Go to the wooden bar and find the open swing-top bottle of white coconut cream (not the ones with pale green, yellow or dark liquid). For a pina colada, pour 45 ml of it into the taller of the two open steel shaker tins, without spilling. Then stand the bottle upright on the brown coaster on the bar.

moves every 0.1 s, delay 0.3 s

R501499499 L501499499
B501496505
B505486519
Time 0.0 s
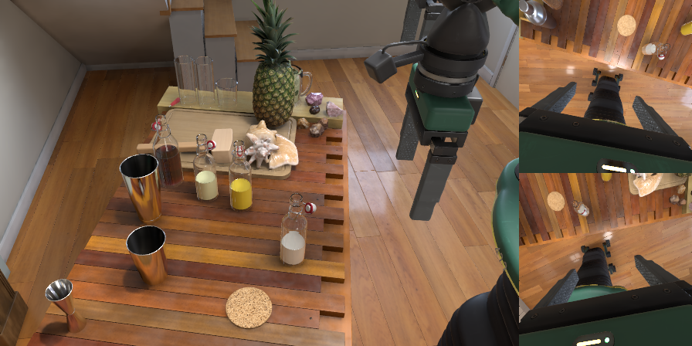C540 R567587433500600500509500600110e640548425 L551600361500600500509500600110e622550334

B511473536
R500500507 B516462550
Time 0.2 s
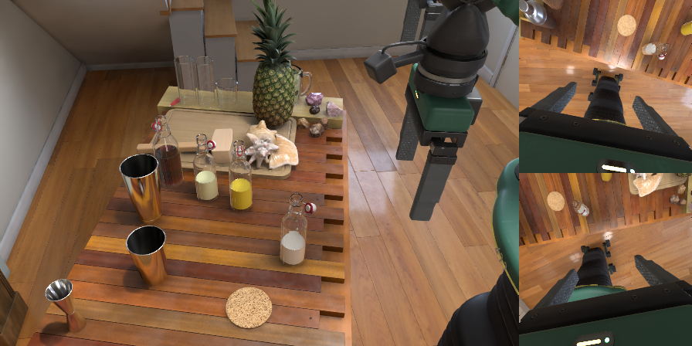C540 R567587432500600500509500600110e640548425 L551600361500600500509500600110e622550334

B519455560
B520452564
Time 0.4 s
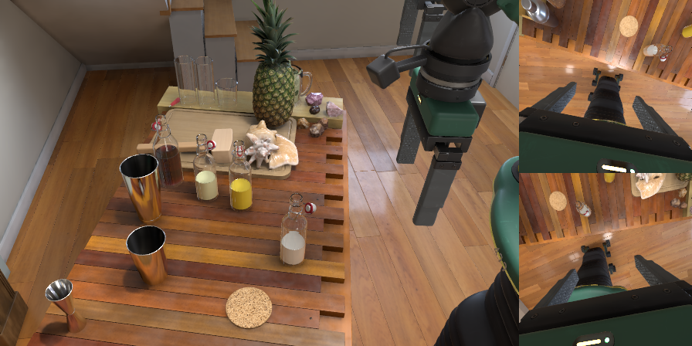C540 R564587430500600501505499600110e637548427 L551600358500600500505500600110e622550335

B519454561
L502498499 B517460554
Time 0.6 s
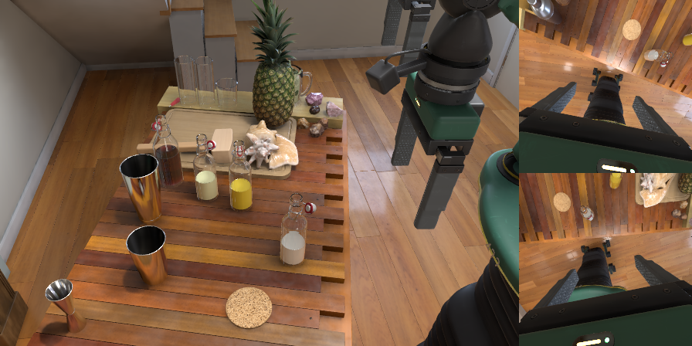C540 R557587431500600501497499600110e631548434 L550600358500600501496499600110e622550341

B513471541
B507484524
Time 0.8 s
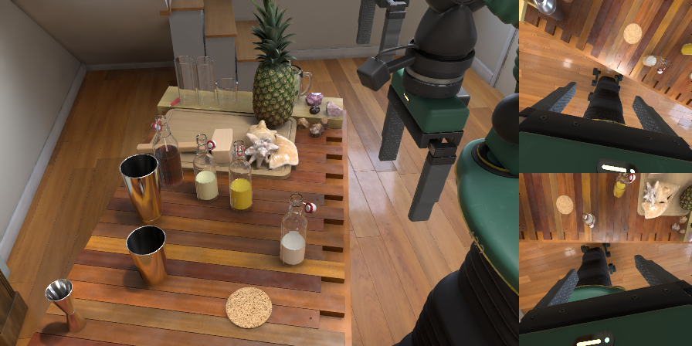C540 R547588435500600500487500599110e622548441 L547600362500600500487500599110e622551348

hold
hold
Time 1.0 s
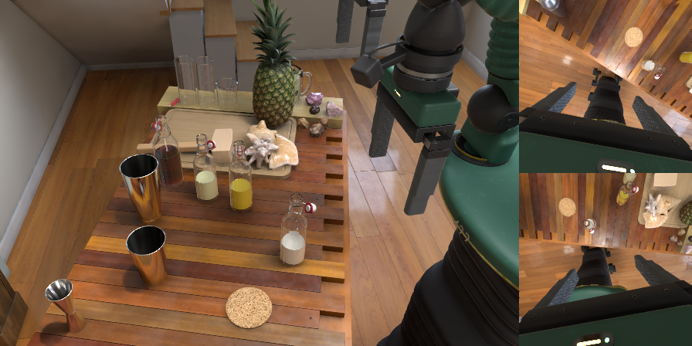C540 R540588436500600499479501598110e613548447 L545600363501600499479501598110e622550354

hold
hold
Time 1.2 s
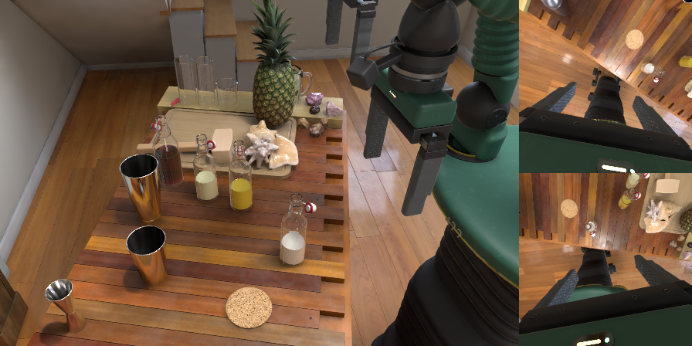C540 R537588435501600499477501597110e609548449 L544600362501600499477501597110e622550356

hold
hold
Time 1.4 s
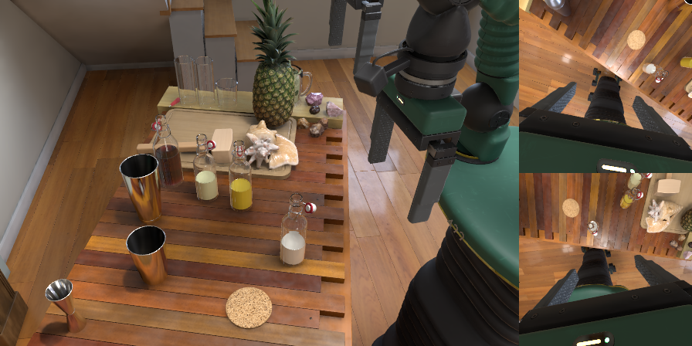C540 R539587432500600500477500597110e609548449 L546600359500600500476500597110e623550356

hold
hold
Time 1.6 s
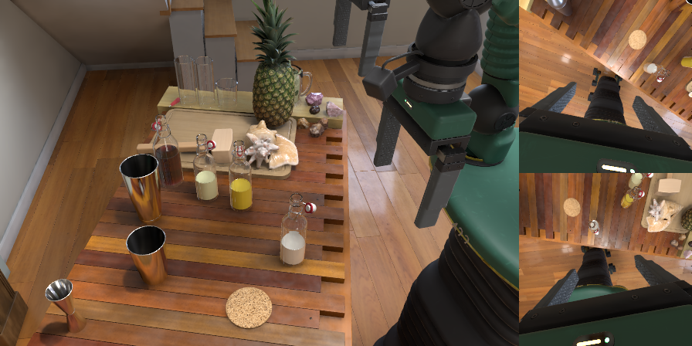C540 R540587431500600501477499597110e610548449 L547600358500600500477500597110e622550356

hold
hold
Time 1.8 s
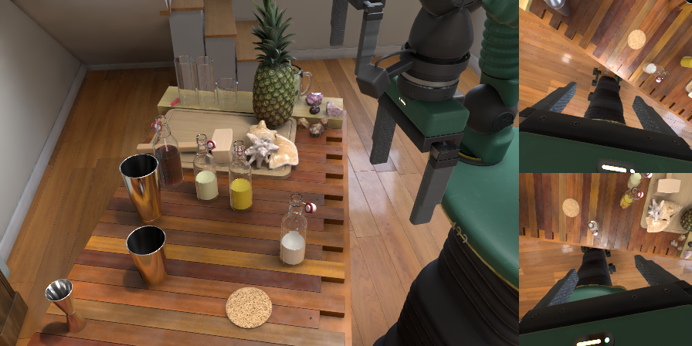C540 R538587433500600500477500597110e609548449 L546600360501600500477500597110e622550356

R499507494496499501500
R495516490492497501500
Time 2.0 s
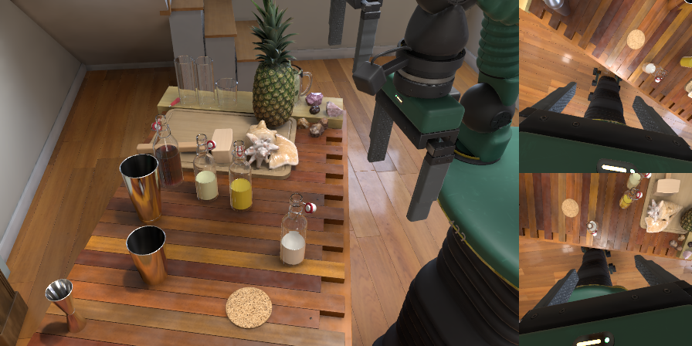C540 R538587434500600500477500597110e609548449 L546600361501600500477500597110e622550357

R491526485488497503500
R488532480485497505500
